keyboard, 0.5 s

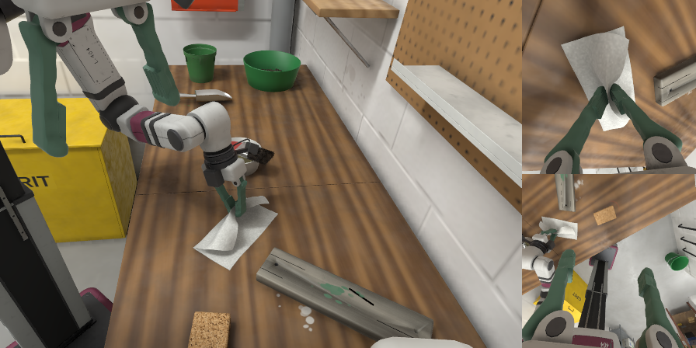R -121 154 275, 0 100 0, -60 0 -80, 100. L -26 548 566, 27 95 -18, 80 -33 -51, 3. Camera 594, 3 62 78, 100 -5 0

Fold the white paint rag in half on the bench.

L> a52 r10 w33 k16 l26 z3
